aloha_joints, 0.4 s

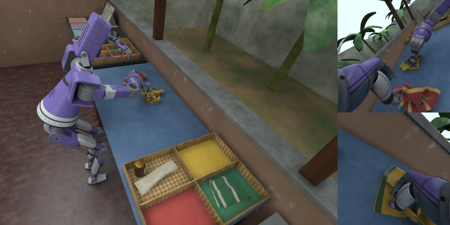R joints 98 -9 -87 64 27 -86 92, 576 140 16, 4 -1 -100, 96 -26 4, 14, tips 16 32 125, 21 62 125, 3 61 126, -12 62 121. L joints 93 87 -56 81 134 -69 -64, 486 435 222, 17 -21 -96, -60 75 -27, 50, tips 15 -14 124, 21 -79 125, 4 -80 125, -13 -80 122. Torso joints 373. Base. Camera 36 -1167 1025, 40 64 -66, 89 -44 11
[1.627, 1.512, -0.978, 1.408, 2.332, -1.212, -1.125, 0.52, 0.015, -0.014, 0.124, 0.021, -0.079, 0.125, 0.004, -0.080, 0.125, -0.013, -0.080, 0.122, 1.705, -0.165, -1.525, 1.113, 0.478, -1.496, 1.606, 0.15, 0.016, 0.032, 0.125, 0.021, 0.062, 0.125, 0.003, 0.061, 0.126, -0.012, 0.062, 0.121, 0.373, 0.000, 0.000, 0.000]

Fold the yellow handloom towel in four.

[1.629, 1.511, -0.976, 1.408, 2.330, -1.213, -1.123, 0.52, 0.015, -0.014, 0.124, 0.021, -0.079, 0.125, 0.004, -0.080, 0.125, -0.013, -0.079, 0.122, 1.710, -0.045, -1.580, 1.358, 0.495, -1.473, 1.566, 0.19, 0.015, 0.029, 0.125, 0.021, 0.062, 0.125, 0.004, 0.061, 0.125, -0.012, 0.063, 0.121, 0.373, 0.000, 0.000, 0.000]
